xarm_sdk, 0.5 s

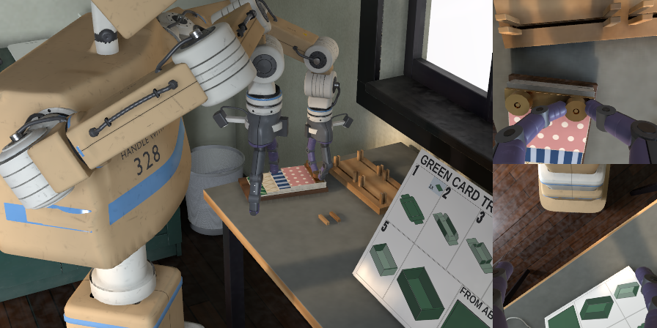R 283 22 313, 0 0 -100, 0 100 0, 126, tips 0 -74 146, 0 74 147. L 279 581 48, 0 0 -100, 61 -79 0, 17, tips 0 18 145, 0 -15 145. Base. Camera 587 -1194 1015, -24 85 -46, 97 26 -2
right.set_servo_cartesian([282.8, 21.8, 313.2, -179.9, -0.1, -180.0])
right.set_gripper_position(850)
right.move_thumb(0.0, -74.4, 146.1)
right.move_index(0.0, 73.6, 146.7)
left.set_servo_cartesian([279.4, 581.2, 47.8, -180.0, 0.2, 37.4])
left.set_gripper_position(112)
left.move_thumb(0.0, 17.9, 144.9)
left.move_index(0.0, -15.3, 145.3)
base.move(0.0, 0.0, 0.0)

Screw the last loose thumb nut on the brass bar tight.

right.set_servo_cartesian([282.9, 21.8, 313.2, -179.9, -0.1, -180.0])
left.set_servo_cartesian([280.2, 581.3, 47.2, -180.1, -0.4, 33.2])
left.set_gripper_position(13)
left.move_thumb(0.0, -5.9, 133.4)
left.move_index(0.0, 19.5, 125.6)
base.move(0.1, 0.0, 0.0)
